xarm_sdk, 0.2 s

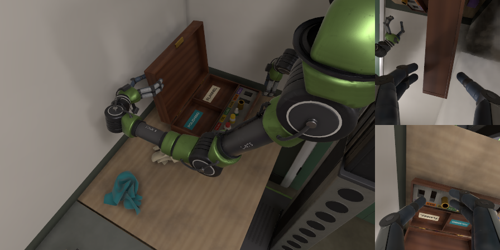R 246 -293 157, 17 0 -98, -34 94 -6, 45, tips 0 -31 145, 12 30 147, -12 31 147. L 634 10 288, -22 -97 -6, 97 -21 -16, 76, tips 0 47 146, 12 -46 147, -12 -46 147. Base. Camera 114 593 983, 33 -52 -79, -87 -49 -3
right.set_servo_cartesian([246.0, -293.3, 156.8, -176.5, 9.3, -159.5])
right.set_gripper_position(300)
right.move_thumb(0.0, -31.1, 145.1)
right.move_index(11.5, 30.3, 146.5)
right.move_middle(-11.5, 30.8, 146.7)
left.set_servo_cartesian([633.7, 9.6, 288.3, -110.4, 80.2, 147.2])
left.set_gripper_position(511)
left.move_thumb(0.0, 47.0, 145.8)
left.move_index(11.5, -45.8, 146.7)
left.move_middle(-11.5, -45.9, 147.1)
base.move(0.0, 0.0, 0.0)

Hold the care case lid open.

right.set_servo_cartesian([246.0, -293.3, 156.8, -176.5, 9.4, -159.5])
right.move_thumb(0.0, -31.2, 145.0)
right.move_index(11.5, 30.4, 146.5)
right.move_middle(-11.5, 30.9, 146.7)
left.set_servo_cartesian([632.7, 6.6, 288.3, -110.3, 80.3, 147.3])
left.set_gripper_position(514)
left.move_thumb(0.0, 47.3, 145.8)
left.move_index(11.5, -46.1, 146.8)
left.move_middle(-11.5, -46.3, 147.1)
